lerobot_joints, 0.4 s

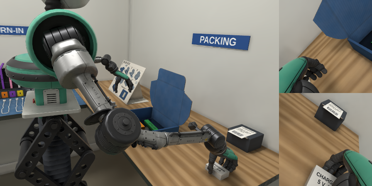R joints 20 46 -23 73 60 -42 -7, 536 -382 19, 2 11 -99, 99 11 3, 46, tips 15 14 125, 21 75 126, 4 74 126, -13 75 122, -28 73 109. L joints -16 60 4 127 45 -61 23, 399 300 153, 0 0 -100, -98 18 0, 73, tips 15 -3 125, 21 -91 125, 4 -91 126, -12 -91 122, -27 -93 108. Torso joints 371. Base. Camera -38 -843 524, 42 86 -30, 90 -42 4
{"right_j1.pos": 19.6, "right_j2.pos": 45.7, "right_j3.pos": -22.7, "right_j4.pos": 72.9, "right_j5.pos": 59.6, "right_j6.pos": -42.0, "right_j7.pos": -6.7, "right_grip.pos": 48, "right_thumb_x.pos": 15.0, "right_thumb_y.pos": 13.6, "right_thumb_z.pos": 124.6, "right_index_x.pos": 21.4, "right_index_y.pos": 74.7, "right_index_z.pos": 125.6, "right_middle_x.pos": 3.9, "right_middle_y.pos": 74.0, "right_middle_z.pos": 125.9, "right_ring_x.pos": -12.6, "right_ring_y.pos": 74.8, "right_ring_z.pos": 122.0, "right_little_x.pos": -28.0, "right_little_y.pos": 73.3, "right_little_z.pos": 109.2, "left_j1.pos": -16.1, "left_j2.pos": 60.1, "left_j3.pos": 4.3, "left_j4.pos": 127.5, "left_j5.pos": 44.7, "left_j6.pos": -61.1, "left_j7.pos": 22.7, "left_grip.pos": 76, "left_thumb_x.pos": 14.9, "left_thumb_y.pos": -2.8, "left_thumb_z.pos": 124.9, "left_index_x.pos": 21.1, "left_index_y.pos": -91.0, "left_index_z.pos": 125.0, "left_middle_x.pos": 3.9, "left_middle_y.pos": -91.0, "left_middle_z.pos": 125.6, "left_ring_x.pos": -12.2, "left_ring_y.pos": -91.4, "left_ring_z.pos": 121.9, "left_little_x.pos": -27.5, "left_little_y.pos": -92.5, "left_little_z.pos": 108.0, "t1.pos": 371.3, "forward.pos": 0.0, "left.pos": 0.0, "turn_left.pos": 0.0}

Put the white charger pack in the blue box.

{"right_j1.pos": 18.7, "right_j2.pos": 48.7, "right_j3.pos": -21.4, "right_j4.pos": 79.3, "right_j5.pos": 58.5, "right_j6.pos": -45.5, "right_j7.pos": -1.9, "right_grip.pos": 30, "right_thumb_x.pos": 16.2, "right_thumb_y.pos": 32.9, "right_thumb_z.pos": 121.6, "right_index_x.pos": 20.3, "right_index_y.pos": 66.8, "right_index_z.pos": 123.8, "right_middle_x.pos": 3.9, "right_middle_y.pos": 68.4, "right_middle_z.pos": 123.7, "right_ring_x.pos": -12.6, "right_ring_y.pos": 67.8, "right_ring_z.pos": 122.0, "right_little_x.pos": -27.1, "right_little_y.pos": 70.9, "right_little_z.pos": 109.2, "left_j1.pos": -16.4, "left_j2.pos": 60.1, "left_j3.pos": 4.5, "left_j4.pos": 127.6, "left_j5.pos": 44.7, "left_j6.pos": -61.0, "left_j7.pos": 22.7, "left_grip.pos": 76, "left_thumb_x.pos": 14.9, "left_thumb_y.pos": -3.7, "left_thumb_z.pos": 124.9, "left_index_x.pos": 21.1, "left_index_y.pos": -90.7, "left_index_z.pos": 125.5, "left_middle_x.pos": 3.9, "left_middle_y.pos": -91.2, "left_middle_z.pos": 125.7, "left_ring_x.pos": -12.2, "left_ring_y.pos": -91.6, "left_ring_z.pos": 121.9, "left_little_x.pos": -27.5, "left_little_y.pos": -92.5, "left_little_z.pos": 108.2, "t1.pos": 371.3, "forward.pos": -0.1, "left.pos": 0.0, "turn_left.pos": 0.0}
